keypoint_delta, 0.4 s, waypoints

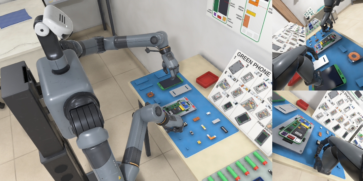R 80 972 721, 0 100 1, 97 0 25, 0, tips 17 34 108, 25 57 109, 6 44 70, -13 40 62. L 93 895 1041, 0 100 0, -51 0 86, 22, tips 17 -19 108, 26 -73 110, 6 -44 75, -13 -40 67. Base. Camera 981, -7 69 72, 99 11 0

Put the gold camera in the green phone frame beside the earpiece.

R499492503505500501497500498t501504499i500496498m500500495r500501496 L500500500498500504503500497t500501500i500500500m500500500r500500500 B500500500
